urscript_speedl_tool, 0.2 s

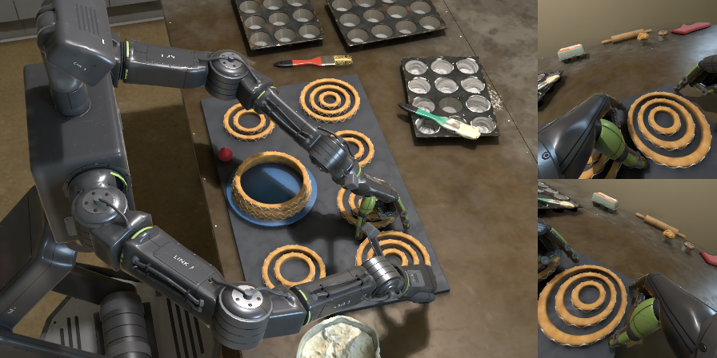R 289 1454 899, -6 96 27, 97 -1 24, 65, tips 15 -8 124, 15 101 125, 6 43 74, -10 40 66, -22 39 59. L 252 1455 1050, 12 89 -45, -97 1 -24, 66, tips 15 8 124, 15 -101 125, 6 -43 74, -10 -40 66, -22 -39 59. Base. Camera 2288, 0 77 63, 100 0 0

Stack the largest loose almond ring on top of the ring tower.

speedl(in_tool([-0.007, -0.001, 0.033, 0.00, 0.00, 0.00]), a=5) # right
rq_move(82) # right
set_thumb([0.000, 0.000, 0.000]) # right
set_index([0.000, 0.000, 0.000]) # right
set_middle([0.000, 0.000, 0.000]) # right
set_ring([0.000, 0.000, 0.000]) # right
set_little([0.000, 0.000, 0.000]) # right
speedl(in_tool([-0.016, -0.003, 0.028, 0.00, 0.00, 0.00]), a=5) # left
rq_move(81) # left
set_thumb([0.000, 0.000, 0.000]) # left
set_index([0.000, 0.000, 0.000]) # left
set_middle([0.000, 0.000, 0.000]) # left
set_ring([0.000, 0.000, 0.000]) # left
set_little([0.000, 0.000, 0.000]) # left
set_base([0.000, 0.000, 0.00])
